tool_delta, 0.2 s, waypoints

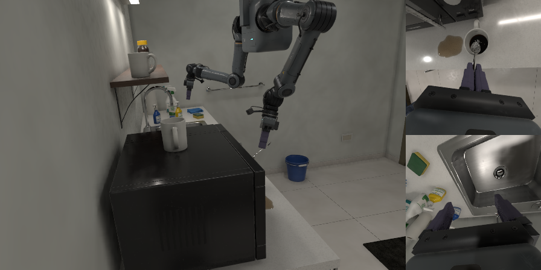R -138 346 2118, -23 96 17, 2 18 -98, 94. L 225 428 1145, -28 93 -23, 8 26 96, 7. Base. Camera 1509, -2 30 95, 100 8 0

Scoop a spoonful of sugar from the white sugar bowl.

R500500500 L507498498502491513493 B500500500
